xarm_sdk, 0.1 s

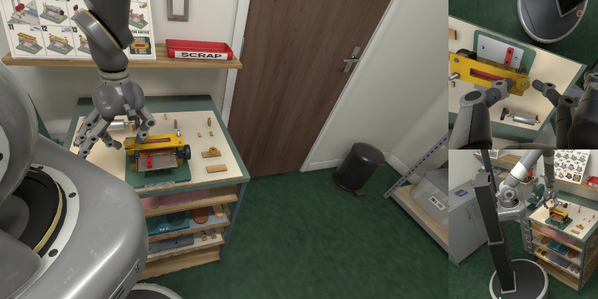R 390 214 954, 0 0 -100, -86 51 0, 37, tips 0 -32 175, 30 118 162, 0 29 178, -30 116 164. Base. Camera 65 -191 1374, 70 26 -66, 45 -88 13
arm.set_servo_cartesian([390.1, 213.8, 954.3, -179.9, -0.2, -120.4])
arm.set_gripper_position(209)
arm.move_thumb(0.0, -31.9, 175.3)
arm.move_index(30.3, 118.4, 162.0)
arm.move_middle(0.0, 28.8, 177.6)
arm.move_ring(-30.3, 115.9, 163.8)
base.move(0.0, 0.0, 0.0)

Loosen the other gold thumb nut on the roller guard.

arm.set_servo_cartesian([389.9, 213.0, 955.2, -179.9, -0.2, -147.4])
arm.set_gripper_position(213)
arm.move_thumb(0.0, -31.9, 176.3)
arm.move_index(30.3, 124.2, 158.0)
arm.move_middle(0.0, 29.0, 177.6)
arm.move_ring(-30.3, 124.2, 157.7)
